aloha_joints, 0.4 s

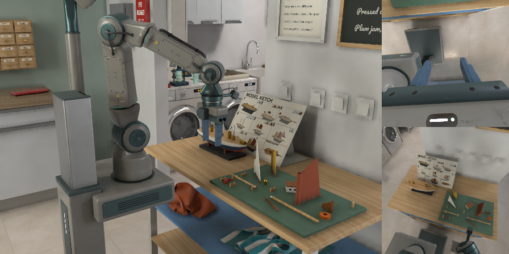R joints 1 -11 -52 125 -9 62 -48, 225 -276 266, 1 0 -100, 0 -100 0, 58. Torso joints 553. Camera -511 -1269 671, 53 80 -28, 84 -55 0
[0.012, -0.187, -0.915, 2.181, -0.164, 1.079, -0.844, 0.53, 0.553]

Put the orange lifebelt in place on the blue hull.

[0.099, 0.236, -1.016, 2.034, 0.304, 0.992, -1.303, 0.51, 0.553]
